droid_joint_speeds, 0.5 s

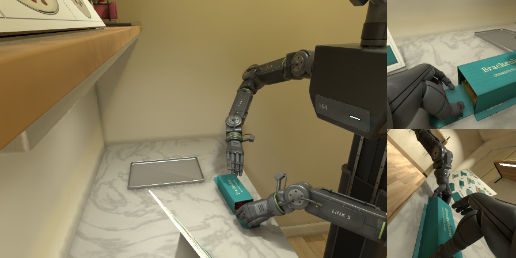R joints 9 76 -53 119 -41 16 79, 349 -187 897, 24 36 -90, 30 86 42, 81, tips 12 -11 103, 18 89 104, 3 89 105, -11 91 103, -23 86 87. L joints 11 27 -57 108 4 -44 75, 393 -37 831, -3 -58 -81, -100 7 -2, 16, tips 16 -21 103, 14 -62 104, 5 -37 61, -8 -34 54, -18 -33 49. Torso joints 803. Base. Camera 768 563 1408, -30 -88 -37, -94 33 -2

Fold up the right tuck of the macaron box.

[0.86, 0.19, -1.01, 0.18, 0.08, -0.60, 0.38, 0.00, 0.001, 0.003, 0.001, 0.000, 0.000, 0.000, 0.000, 0.000, 0.000, 0.000, 0.000, 0.000, 0.000, 0.000, 0.000, 0.00, 0.00, 0.00, 0.00, 0.00, 0.00, 0.00, 0.73, 0.000, 0.000, 0.000, 0.000, 0.000, 0.000, 0.000, 0.000, 0.000, 0.000, 0.000, 0.000, 0.000, 0.000, 0.000, 0.000, 0.000, 0.000, 0.000]
